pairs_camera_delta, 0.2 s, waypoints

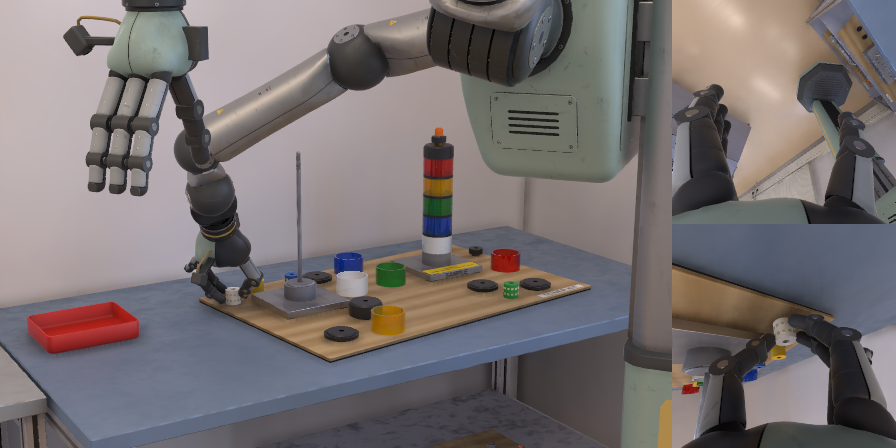R -177 111 1926, 9 69 72, -94 -17 28, 21, tips 0 -18 144, 23 14 144, 0 21 146, -23 93 137. L -169 -60 1086, 1 97 24, 40 -22 89, 126, tips 0 76 145, 23 -74 147, 0 -74 147, -23 -74 147. Base. Camera 608, 0 -97 -24

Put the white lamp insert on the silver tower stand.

R: position x=+0 y=-28 z=-7 grip=-15 thumb thumb_x=+0 thumb_y=+6 thumb_z=-2 index index_x=+0 index_y=+0 index_z=+0 middle middle_x=+0 middle_y=-9 middle_z=-2 ring ring_x=+0 ring_y=-4 ring_z=+2 | L: position x=+0 y=+0 z=+0 rotation rx=+0.0 ry=+0.0 rz=+0.1 | base forward=+0 left=+0 turn_left=+0.0
